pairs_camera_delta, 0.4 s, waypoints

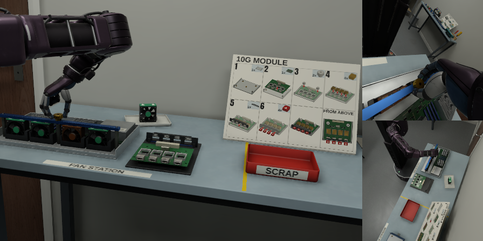R -367 -18 1117, -5 95 32, -93 7 -37, 25, tips 15 19 105, 20 55 105, 5 58 105, -8 36 47, -18 35 42. Base. Camera 447, 5 -95 -31

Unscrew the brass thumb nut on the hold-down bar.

position x=+0 y=+0 z=+0 rotation rx=-2.5 ry=+46.7 rz=+15.5 grip=+14 thumb thumb_x=-3 thumb_y=-5 thumb_z=-1 index index_x=+0 index_y=+10 index_z=+0 middle middle_x=+0 middle_y=+6 middle_z=+0 ring ring_x=+0 ring_y=-2 ring_z=+5 little little_x=+0 little_y=-2 little_z=+4 | base forward=+0 left=+0 turn_left=+0.0
